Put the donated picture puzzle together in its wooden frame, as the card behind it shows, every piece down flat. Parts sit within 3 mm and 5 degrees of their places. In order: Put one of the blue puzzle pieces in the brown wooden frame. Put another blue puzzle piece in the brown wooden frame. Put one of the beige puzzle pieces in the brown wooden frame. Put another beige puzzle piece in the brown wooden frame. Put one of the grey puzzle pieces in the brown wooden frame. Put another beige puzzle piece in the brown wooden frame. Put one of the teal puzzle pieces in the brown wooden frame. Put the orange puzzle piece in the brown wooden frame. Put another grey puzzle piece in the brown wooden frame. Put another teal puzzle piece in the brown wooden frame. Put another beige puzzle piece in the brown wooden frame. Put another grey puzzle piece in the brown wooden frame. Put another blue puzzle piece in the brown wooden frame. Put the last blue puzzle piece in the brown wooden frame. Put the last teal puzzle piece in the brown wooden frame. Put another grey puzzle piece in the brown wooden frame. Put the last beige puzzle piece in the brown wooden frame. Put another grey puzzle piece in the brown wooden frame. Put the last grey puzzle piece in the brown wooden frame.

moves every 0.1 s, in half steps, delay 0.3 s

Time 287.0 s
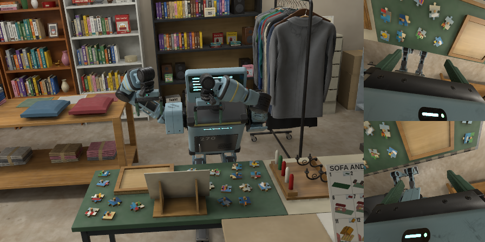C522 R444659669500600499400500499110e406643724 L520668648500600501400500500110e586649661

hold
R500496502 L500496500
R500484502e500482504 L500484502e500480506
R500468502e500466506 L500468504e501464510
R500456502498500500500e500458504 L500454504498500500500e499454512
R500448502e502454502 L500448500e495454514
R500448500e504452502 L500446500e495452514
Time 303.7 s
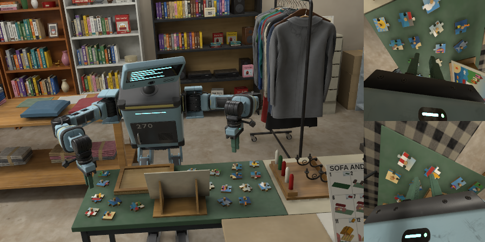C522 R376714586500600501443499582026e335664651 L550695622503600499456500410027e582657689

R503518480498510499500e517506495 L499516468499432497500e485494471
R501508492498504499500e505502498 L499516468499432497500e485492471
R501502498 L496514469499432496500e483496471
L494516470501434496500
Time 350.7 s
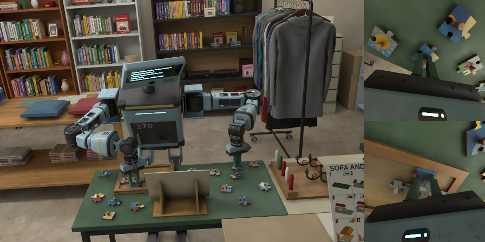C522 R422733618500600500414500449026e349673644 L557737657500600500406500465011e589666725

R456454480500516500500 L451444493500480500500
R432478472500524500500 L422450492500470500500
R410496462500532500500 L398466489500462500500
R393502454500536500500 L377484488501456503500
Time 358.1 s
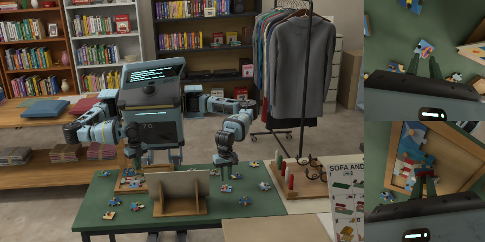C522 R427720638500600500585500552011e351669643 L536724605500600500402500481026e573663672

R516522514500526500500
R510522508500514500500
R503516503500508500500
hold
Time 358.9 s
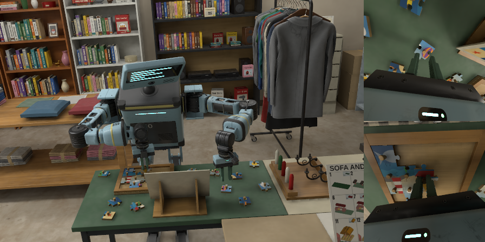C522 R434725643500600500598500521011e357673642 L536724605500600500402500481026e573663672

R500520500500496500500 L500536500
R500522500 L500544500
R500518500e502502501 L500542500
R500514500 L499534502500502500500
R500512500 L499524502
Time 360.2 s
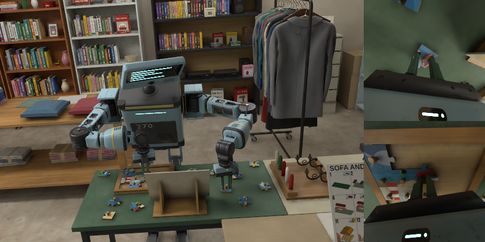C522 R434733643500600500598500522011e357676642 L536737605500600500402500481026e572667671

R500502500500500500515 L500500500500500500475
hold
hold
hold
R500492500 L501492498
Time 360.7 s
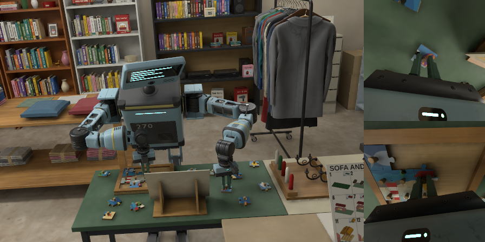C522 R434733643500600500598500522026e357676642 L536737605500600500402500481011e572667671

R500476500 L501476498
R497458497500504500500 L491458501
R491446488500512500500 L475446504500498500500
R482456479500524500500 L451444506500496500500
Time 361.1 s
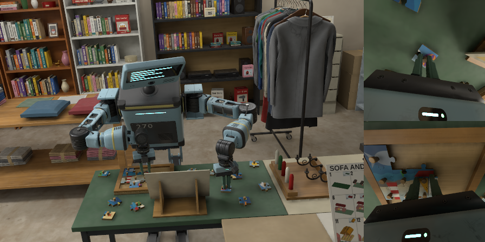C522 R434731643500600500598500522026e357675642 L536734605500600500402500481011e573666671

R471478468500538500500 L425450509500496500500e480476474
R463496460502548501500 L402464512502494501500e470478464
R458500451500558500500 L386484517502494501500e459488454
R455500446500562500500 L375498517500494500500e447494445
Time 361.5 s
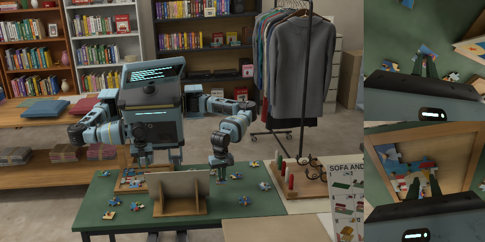C522 R430722639500600500600500504026e353670643 L526723606500600499402500479011e571662669

R455502446500564500500 L373502519500494500500
R455502448499564502500 L375500517499494502500
R453500447499562502500 L375500517499492502500
R453500447500562500500e477496511 L375500517499492502500e415496447
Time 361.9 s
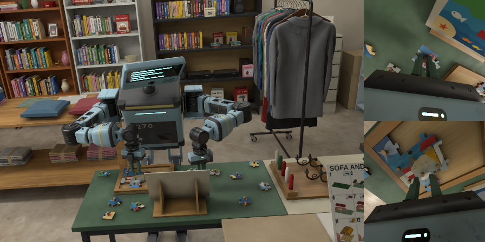C522 R421722628500600500592500460026e345671645 L500721610501600500403501475011e559660657

R455500448500564500500e480494510 L373500517500494500500e410494449
R455500448499564502500e482494509 L373500517500494500500e403496455
R455502448499562502500 L374500519501494503500e401502461
R457500449499560502500 L381498518499494502500e402500470
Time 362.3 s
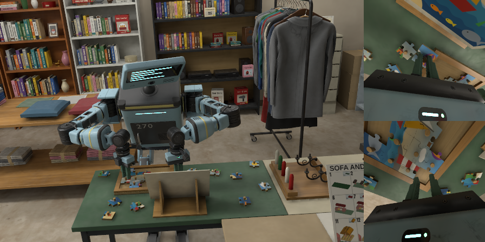C522 R412722618500600500567500426026e341670647 L476721613501600500405500470011e547660648

R459500454500556500500 L390500516500494500500e406504477
R465502460498546499500 L409506512499494502500e416502485
R475508470498534499500 L431516510e439510491
R484508479499522502500 L454520505e455512495
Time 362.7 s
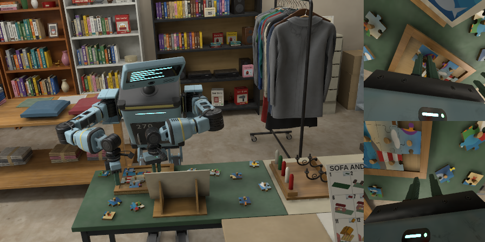C522 R402722606500600501526501404026e338670649 L449721617501600500406501465011e525660640

R491508490499514502500 L473522503500498500500
R498502495 L487514500
R498504499500502500500
hold
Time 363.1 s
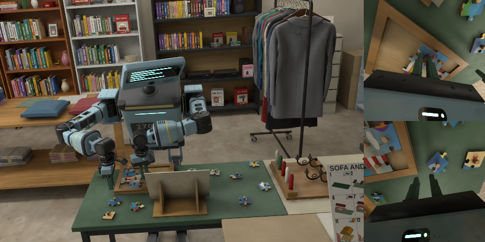C522 R397723600500600500502500400026e337670650 L435725619500600500407500463011e509662637

R500500500
hold
L500504500
L500514500500498500500
L500520500
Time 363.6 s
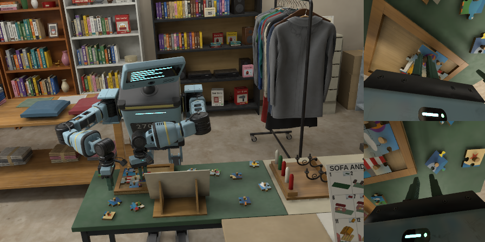C522 R397724600500600500501500400026e337670650 L435726619500600500407500462011e509662637

L500520500500498500500
L500516500
L500514500
L500512500
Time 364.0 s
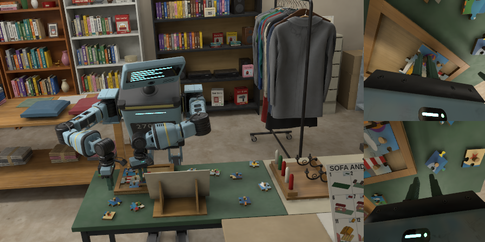C522 R397724600500600500501500400026e337670650 L435729619500600500408500461011e508664637

L500512500
L500510500
L500508500
hold
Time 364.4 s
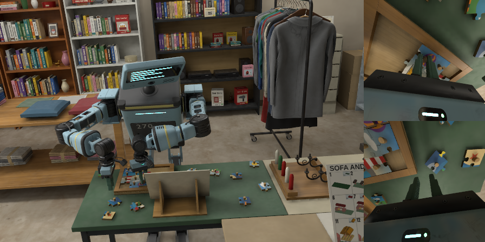C522 R397724600500600500501500400026e337670650 L435731619500600500408500461011e508666637

L499502502
hold
hold
L500500500500500500515
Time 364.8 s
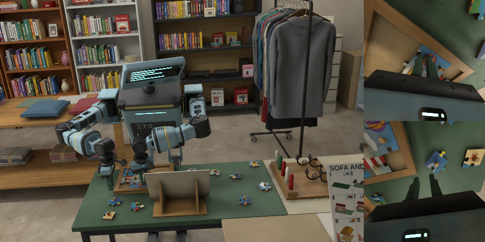C522 R397724600500600500501500400026e337670650 L435733619500600500408500461011e508667637

hold
hold
hold
L500498500
R506492496 L500484500
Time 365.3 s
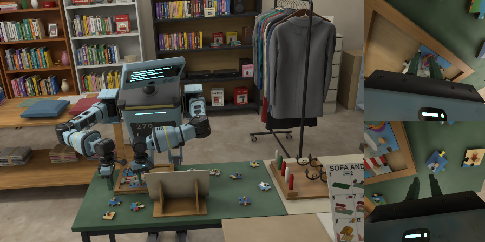C522 R397724600500600500501500400026e337670650 L435733619500600500408500461026e508667637

R511486493 L503466499
R519488490 L515452499500504500500
R525496483 L534448501500512500500
R542500470499500496500 L560466504500522500500
R559500459500500489500 L581488505500530500500
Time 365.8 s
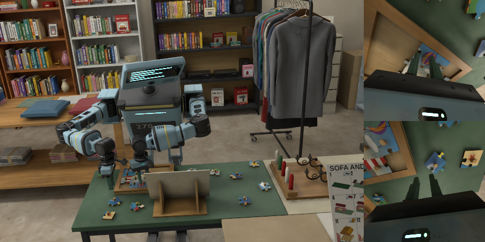C522 R398722599500600500501500400026e340670648 L435728619500600500408500461026e510663637

R574502452500500487500 L602500506500538500500
R580502448500500489500 L614502506501542498500
R578500447500500489500 L621502507501544498500e608496538
R570500453500500489500 L618500508501544498500e606492548
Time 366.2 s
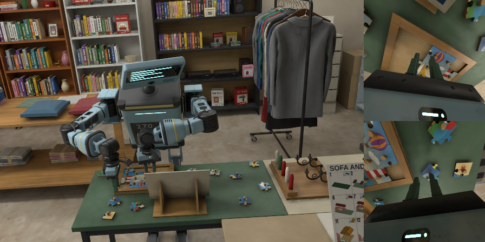C522 R408722592505600500501500400026e351671643 L449722620500600500402500479026e527661640

R556504462498500489500 L610498507500540500500
R540506472498500489500 L596500504500536500500
R522514485 L576508506503528499500
R512506489499500497500 L556508503501522498500
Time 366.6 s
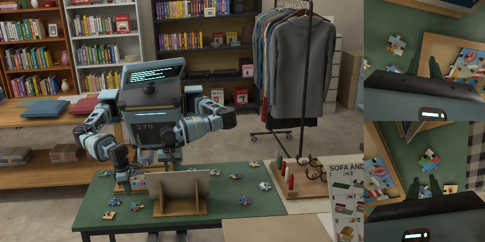C522 R424722582513599501501501400026e368670639 L475722621500600499401500512026e549660650

R506504496 L533508503501514498500
L516508502
L506506500500502500500
L503502499
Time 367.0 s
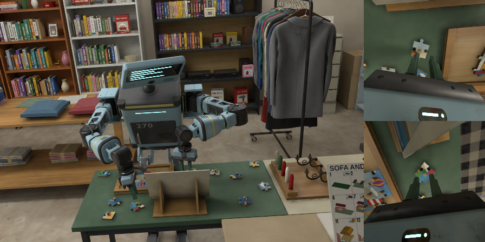C522 R429724578517599500501500400026e372672639 L490724622500600500405500531026e559661657

hold
hold
L500500500
R500502500 L500504500
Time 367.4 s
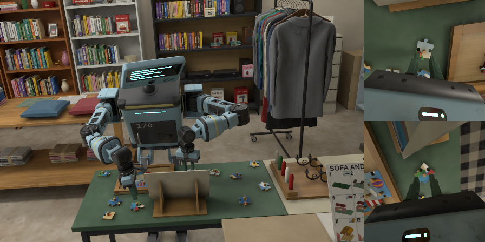C522 R429724578517599500501500400026e372672639 L492724622500600500406500533026e560662658

R500518500 L500518500
R499534502 L500534500
R499542502 L500542500
R500538500 L500542500
R502532501 L500534500500500500500
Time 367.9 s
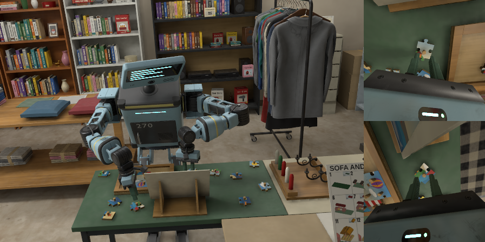C522 R429726578517599500501500400026e372674639 L492727622500600500406500533026e560664657

R500524500 L500524500
R500516500 L500514500
R500508500 L500508500
R500504500 L500504500
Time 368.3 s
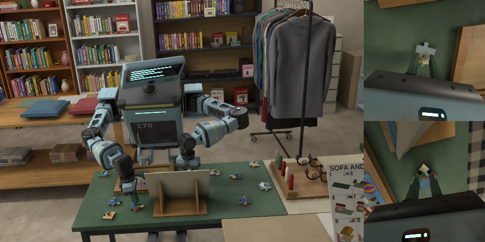C522 R429734579517599500501500400026e373677640 L492735622500600500406500533026e559667657

R500502500 L500502500
hold
hold
L500502500500500500474
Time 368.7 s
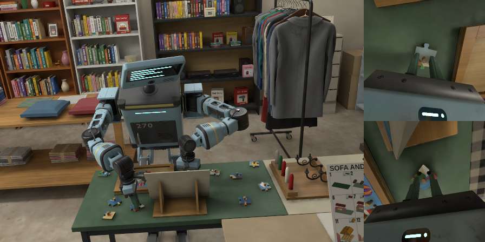C522 R429735578517599500501500400026e373678640 L492737622500600500406500533026e559668657

hold
hold
L500502500
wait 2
L500492500e501488498
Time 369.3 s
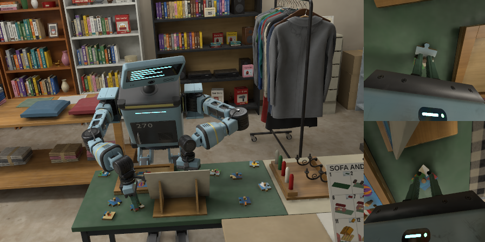C522 R429735578517599500501500400026e373678640 L492737622500600500406500533011e559668657

L500476500
L491456501500498500500
L477446505500494500500
L454446509500490500500
L428450513500484500500
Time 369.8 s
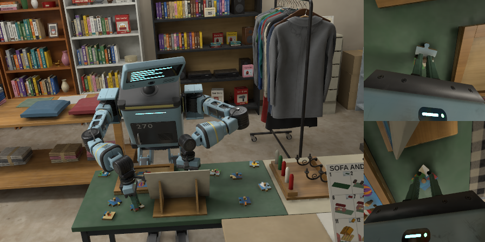C522 R429735579517599500501500400026e373678640 L492734622500600500406500533011e559666657

L405464517501480498500
L391484521500476500500e414488449
L386496523501474503500e408492453
L393500522502476501500e406494460
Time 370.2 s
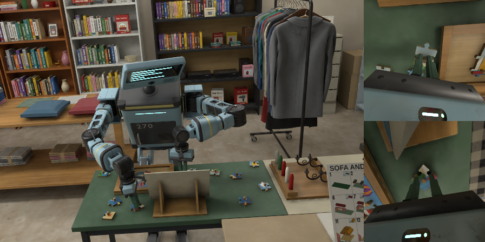C522 R429735578517599500501500400026e373678640 L479722625500600499403500523011e549661649

L411504517500480500500
L431516514499486502500
L456522510499490502500
L475520504
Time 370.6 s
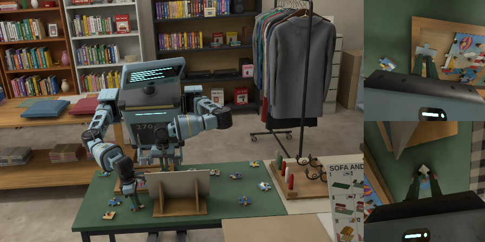C522 R429735578517599500501500400026e373678640 L456721629501600500400501506011e529659641

L489516502500498500500
L496508501
hold
hold
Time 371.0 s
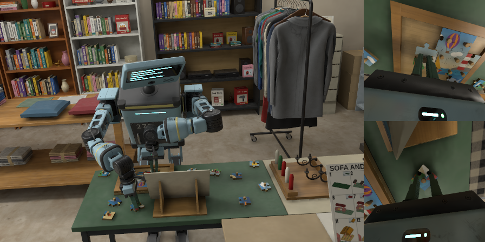C522 R429735578517599500501500400026e373678640 L447725631500600500400500499011e523662639

L500510500
L502520501
L502522501
L503518499
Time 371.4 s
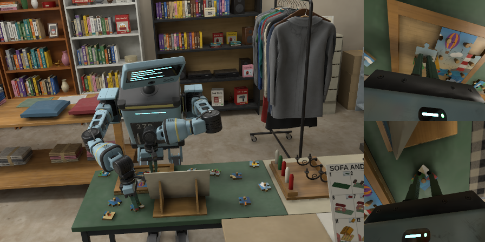C522 R429735578517599500501500400026e373678640 L447726631500600500400500499011e523662639

L500514500
L500512500499498502500
L498512499
L500512500500500500500
